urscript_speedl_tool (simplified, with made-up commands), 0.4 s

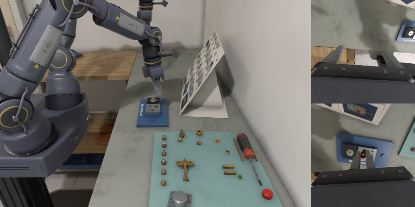R -6 404 854, 10 99 2, 22 0 -97, 14. L -48 249 1178, 0 100 0, -2 0 -100, 110. Base. Camera 1350, -2 47 88, 100 4 0

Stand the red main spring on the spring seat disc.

right: speedl(in_tool([-0.025, -0.104, 0.054, -0.01, 0.00, -0.02]), a=5)
right: rq_move(237)
left: speedl(in_tool([0.000, 0.000, 0.000, 0.00, 0.00, 0.00]), a=5)
left: rq_move(0)
set_base([0.000, 0.000, 0.000])
